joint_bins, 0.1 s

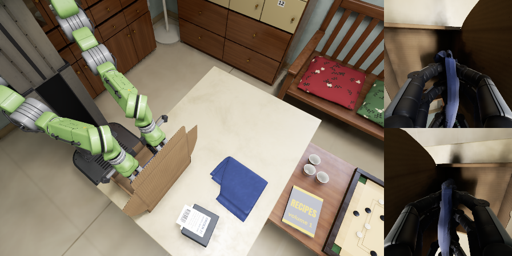R joints -14 12 33 60 144 107 -21, 627 -70 186, 29 4 -95, -96 -1 -29, 2, tips 18 -10 146, 18 8 146, -18 3 146, -18 -17 145. L joints -15 7 48 46 29 -102 -133, 625 61 186, 29 -4 -96, 96 1 29, 1, tips 19 10 146, 18 -7 146, -18 0 144, -18 19 146. Torso joints 830. Base. Camera 963 -145 995, -33 39 -86, 79 61 -2

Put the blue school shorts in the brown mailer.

128 130 125 127 130 122 131 0 128 128 128 128 128 128 128 128 128 128 128 128 129 129 125 128 126 134 125 0 128 128 128 128 128 128 128 128 128 128 128 128 128 128 128 128
